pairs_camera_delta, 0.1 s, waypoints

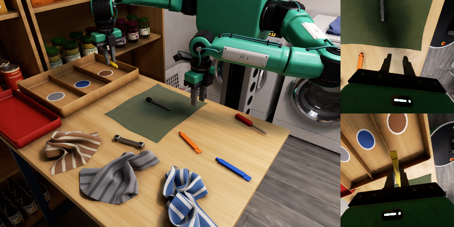R -249 -221 1049, 1 81 58, 78 -37 50, 15. L 100 -48 908, 0 81 58, 70 -41 58, 33. Base. Camera 551, -1 -81 -58

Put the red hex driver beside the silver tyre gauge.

R: position x=+0 y=+0 z=+0 grip=-3 | L: position x=+85 y=+15 z=-24 rotation rx=+0.1 ry=+0.3 rz=-0.1 grip=+6 | base forward=+0 left=+0 turn_left=+0.0
